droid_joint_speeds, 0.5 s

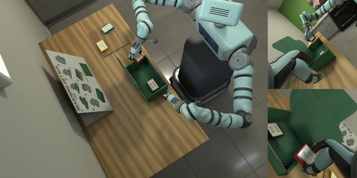R joints 95 66 -56 115 101 -99 88, 547 -138 995, -1 0 -100, 98 22 -1, 47, tips 13 9 105, 17 68 105, 3 68 105. L joints 71 73 -28 98 142 -88 -9, 534 205 1015, 5 -20 -98, -24 95 -20, 36, tips 13 -15 104, 18 -63 105, 3 -64 105. Torso joints 151. Base. Camera 786 450 2190, -9 -33 -94, -86 50 -9

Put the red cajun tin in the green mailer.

[0.21, -0.58, -0.34, -0.18, -0.17, -0.29, 0.81, 0.60, 0.000, 0.000, 0.000, 0.000, 0.000, 0.000, 0.000, 0.000, 0.000, 0.00, -0.01, 0.00, 0.00, -0.01, 0.01, 0.00, 0.56, 0.000, 0.000, 0.000, 0.000, 0.000, 0.000, 0.000, 0.000, 0.000, 0.003, 0.000, 0.000, 0.000]
